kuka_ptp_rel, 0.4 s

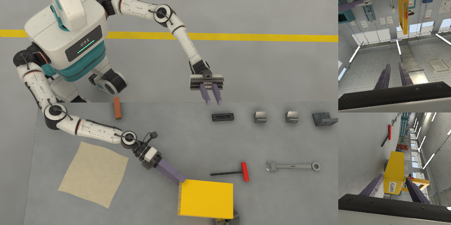R joints 98 18 -106 51 14 -24 3, 871 -158 88, 99 10 -8, 8 1 100, 82. L joints 110 18 -125 45 -86 -45 36, 780 88 309, 60 -58 54, 70 72 0, 30. Torso joints 71. Camera 914 -422 1306, -20 34 -92, 73 67 8

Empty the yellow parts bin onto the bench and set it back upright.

R: PTP_REL {A1 -1.49, A2 -3.32, A3 0.64, A4 -7.14, A5 -0.48, A6 3.51, A7 -0.02}
R: GRIP(81.5)
